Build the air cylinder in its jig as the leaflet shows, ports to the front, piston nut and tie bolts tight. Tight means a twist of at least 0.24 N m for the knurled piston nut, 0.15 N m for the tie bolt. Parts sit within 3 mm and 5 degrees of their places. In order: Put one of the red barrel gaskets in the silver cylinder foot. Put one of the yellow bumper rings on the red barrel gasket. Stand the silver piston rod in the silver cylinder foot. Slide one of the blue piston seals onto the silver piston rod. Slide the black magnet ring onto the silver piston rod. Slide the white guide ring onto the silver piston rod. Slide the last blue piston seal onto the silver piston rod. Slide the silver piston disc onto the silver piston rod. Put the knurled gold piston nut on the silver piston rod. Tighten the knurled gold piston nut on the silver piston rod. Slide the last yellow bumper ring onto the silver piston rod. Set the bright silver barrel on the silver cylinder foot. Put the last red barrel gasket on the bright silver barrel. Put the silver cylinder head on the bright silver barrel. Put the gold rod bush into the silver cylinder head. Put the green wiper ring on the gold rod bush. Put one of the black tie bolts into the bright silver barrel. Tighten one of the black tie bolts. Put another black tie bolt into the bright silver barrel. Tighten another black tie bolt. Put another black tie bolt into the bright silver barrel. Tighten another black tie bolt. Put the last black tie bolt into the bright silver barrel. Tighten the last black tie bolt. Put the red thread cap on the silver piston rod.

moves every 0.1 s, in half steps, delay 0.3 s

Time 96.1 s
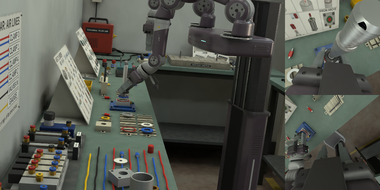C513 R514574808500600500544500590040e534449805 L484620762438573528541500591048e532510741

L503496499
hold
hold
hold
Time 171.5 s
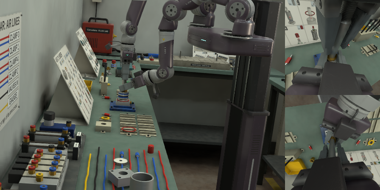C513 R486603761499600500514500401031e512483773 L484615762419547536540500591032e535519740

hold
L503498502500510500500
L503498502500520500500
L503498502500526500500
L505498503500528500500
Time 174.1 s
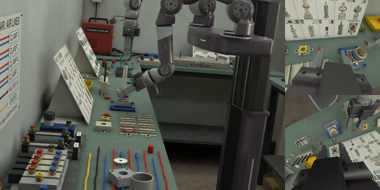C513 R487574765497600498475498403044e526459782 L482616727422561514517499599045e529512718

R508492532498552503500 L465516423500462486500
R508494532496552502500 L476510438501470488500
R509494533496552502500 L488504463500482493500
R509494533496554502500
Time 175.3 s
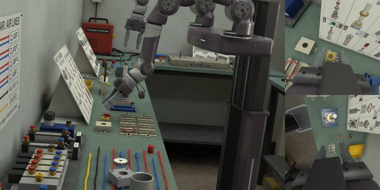C513 R491570786487599497401487493046e533452795 L469622701434573482475500597045e526513711

R508490532495552504500
R509492530495552504503
R507492529493552503500
R508494532493552503500
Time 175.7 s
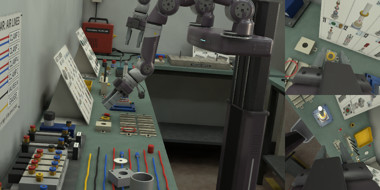C513 R492568792485599497406486530046e534450798 L469622701434573482475500597045e526513711

R507494533492552504500
R508492532492552504500
R508492532492552504500
R508492532492552504504
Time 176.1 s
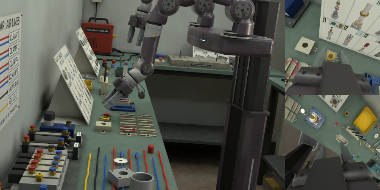C513 R493567800481598499429487570049e538449802 L469622701434573482475500597045e526513711

R508494532491552503500
R507494533491552503500
R507492533492552504497
R508492532492552504500
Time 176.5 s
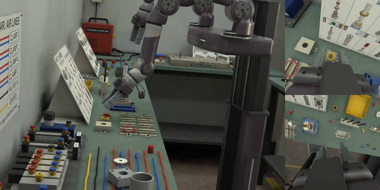C513 R494565807478597501464491593053e540448805 L469622701434573482475500597045e526513711

R507490529492548504500
R508490524492540504500
R506494516496524502500
hold
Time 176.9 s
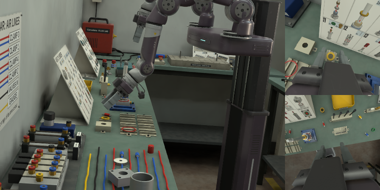C513 R495564814476597503499496600050e542447807 L469622701434573482475500597045e526513711

hold
hold
hold
L501520498
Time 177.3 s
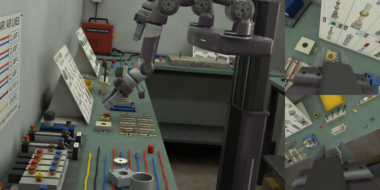C513 R496563817475597505519500598050e543446808 L469622701434573482475500597045e526513711

L501542498
L504548498
L504544498
L503532499
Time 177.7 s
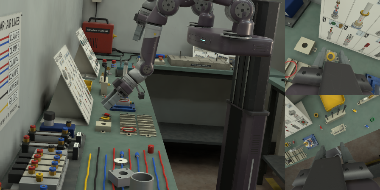C513 R496563817475597505518500598050e543446808 L469625701434573482475500597045e525518711

L504516501
L504506501
hold
hold
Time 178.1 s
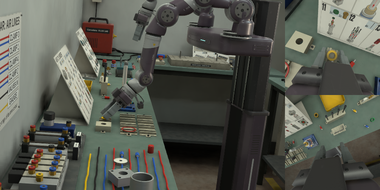C513 R495563817475597505518500598050e543446808 L469634700434573482474500597045e526525711

L500498500500500500460
L500498500500500500460
L503498499502500501464
hold
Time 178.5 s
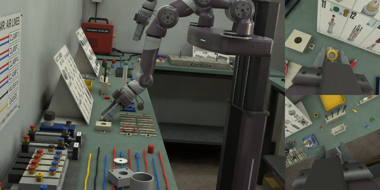C513 R496563817475597505518500598050e543446808 L469635700434573482475500597045e526526711

L503498499500500500500
hold
hold
L505466503500502500500
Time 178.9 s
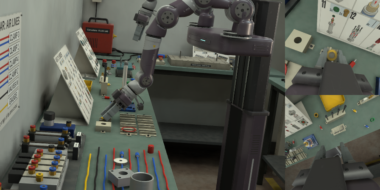C513 R495563817475597505518500598050e543446808 L469635701434573483474500597034e526526711

L507434512500506500500
L512422532500510500500
L516420552500516500500
L517422562500520500500
L518428567500522500500
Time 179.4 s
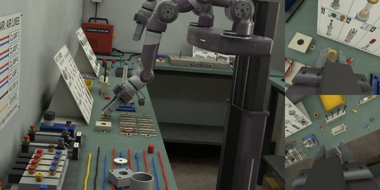C513 R495563817475597505518500598050e543446808 L470628702434573484477500597034e526518711

L518430570500522500500
L517426572500522500500
L519424568500522500500
L519424568501522498500
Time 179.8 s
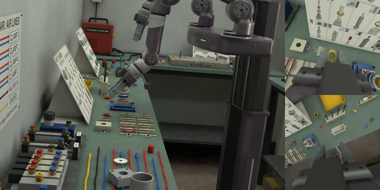C513 R496563817475597505518500598050e543446808 L473611715432573493490500600034e528501718

L517426569503522499500
L514428572502524501500
L517434576500524500500
L522440579501526498500
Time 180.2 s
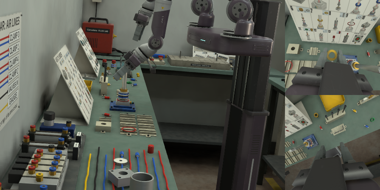C513 R495563817475597505518500598050e543446808 L478593732432573505508500600034e536482726

L524444583501528498500
L524452583500526500500
L519488565502522501500
L513520545502516501500
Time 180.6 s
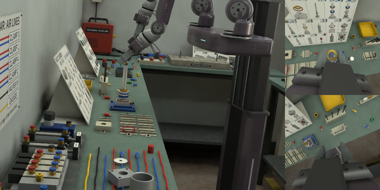C513 R495563817475597505518500598050e543446808 L481580747434573516524500597034e541473730

L506520523
hold
hold
hold
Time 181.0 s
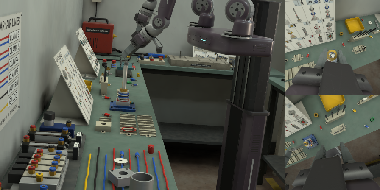C513 R496563817475597505518500598050e543446808 L484578762437573527540501592034e544472736

hold
hold
L504502498
L505508496501502498500
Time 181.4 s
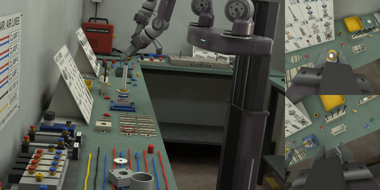C513 R495563817475597505518500598050e543446808 L484578762437573527540500592034e544472736

L505516496
L504524498
L506532499
L506542499
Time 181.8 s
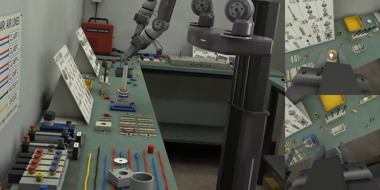C513 R495563817475597505518500598050e543446808 L485580762438573528541500591034e543473736

L502554497
L502568497
L504578498
L506580499
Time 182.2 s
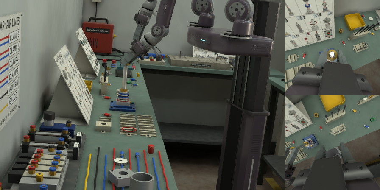C513 R495563817475597505518500598050e543446808 L485587762438573528541500591034e541479737

L506570499
L504554498
L504536498
L506522499500500500515
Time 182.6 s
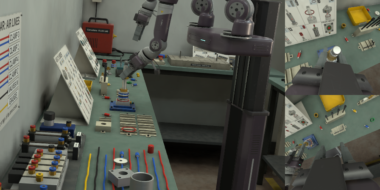C513 R495563817475597505518500598050e543446808 L485606762438574528541500591034e535498740

L504510498
hold
hold
hold
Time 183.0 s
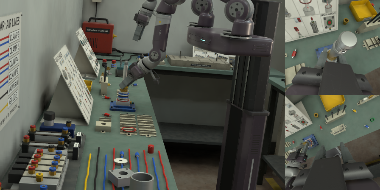C513 R495563817475597505518500598050e543446808 L485614762438574528541500591049e534504740

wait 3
L504498498
hold
hold
L532480485
L556462467500498500500
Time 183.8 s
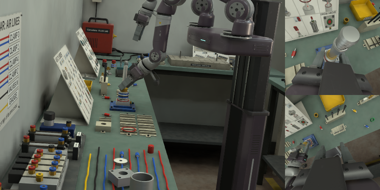C513 R495563817475597505518500598050e543446808 L485614762438573528541500591049e534504740

L554462437500490500500
L543474411500482500500
L528484396500476500500
L517492389500474500503
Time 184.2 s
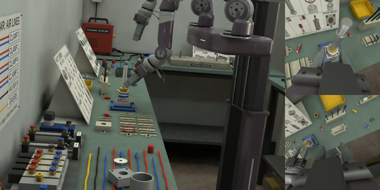C513 R495563817475597505518500598050e543446808 L492609757438573527539500592049e535499739

Re502500501 L509496386499470502500e484498434
L507496385499468502500
L507496385499466502500
L509498386500466500505
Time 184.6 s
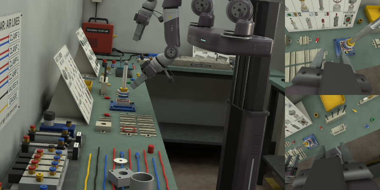C513 R495563817475597505518500598050e543446808 L498605731433573514519499598052e534494723

L511498387500466500500
L511496387497466501503
L512494388497466501500
L515494387500466500503
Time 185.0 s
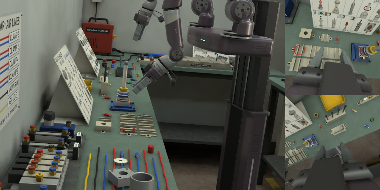C513 R495563817475597505518500598050e543446808 L499605706432573497495499600057e533494707

L516494386500466500500
L517494384497466501503
L516494386497468501500
L517492389498468499503
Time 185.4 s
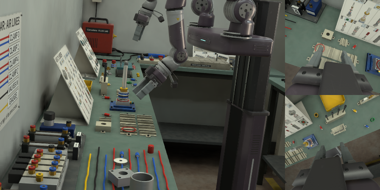C513 R495563817475597505518500598050e543446808 L502604681435573481471499596063e537493691

L518492387498470499500
L519490385500472500500
L519490385500472500500
L518490387498474499505
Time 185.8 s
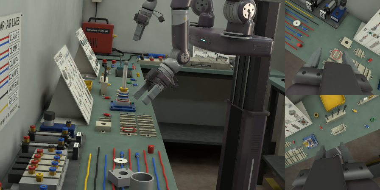C513 R496563817475597505518500598050e543446808 L505603660440573468452500588069e541492681

L517492389498476499500
L516494390498476499500
L515494392500478500500
L515492392499480502500
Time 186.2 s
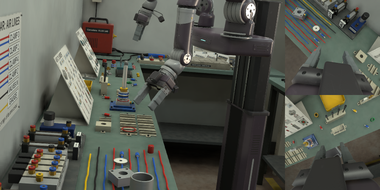C513 R496563817475597505518500598050e543446808 L508602635447573457436500577074e547491669

L515490392498480499500
L513492394498480499505
L516492393500482500500
L516490393500486500500
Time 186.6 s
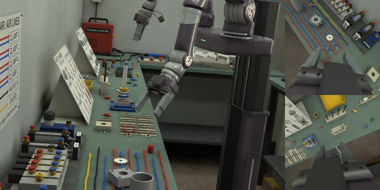C513 R496563817475597505518500598050e543446808 L511601611455573449425499566074e552493659

L514490404497488501500
L513492422497488501500
L507492457
L504494486
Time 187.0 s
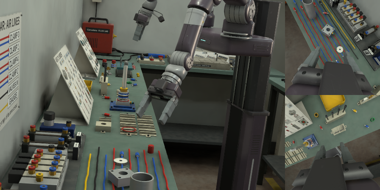C513 R496563817475597505518500598050e543446808 L514600585462573444417500556079e558500650

L503494499500500500503
hold
L502496501500500500494
L502498501
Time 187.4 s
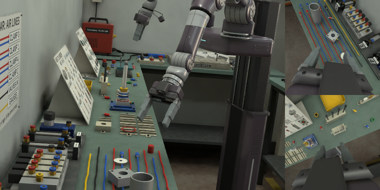C513 R496563817475597505518500598050e543446808 L515600579463573443416500554079e559502648

hold
hold
hold
hold
L499498504
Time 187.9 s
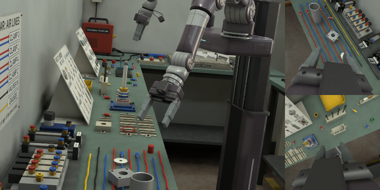C513 R496563817475597505518500598050e543446808 L515599579463573443416500554076e559502648

L498498506
hold
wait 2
L503496502 B501502500
B504509500
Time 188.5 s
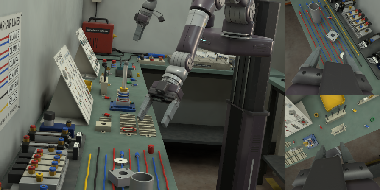C513 R496563817475597505518500598050e543446808 L514599579463573443416500554076e558502648

B508519499
R502498494 B512530499
B515539499
B518547499
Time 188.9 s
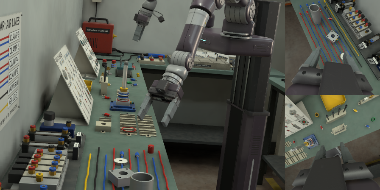C513 R495563815475597505518500598050e543446806 L514598577463573442416500554076e558502647

L501502496500500500500 B521553499
B523557499
B524558499
L502498501 B524558499
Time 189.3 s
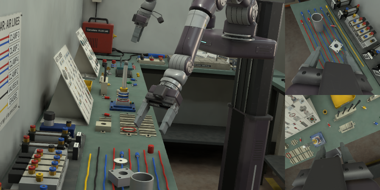C513 R493563791475597505519500598050e541446782 L511599554463573443416500554076e555502622

B523557498
B521553498
B518546499
B515539500
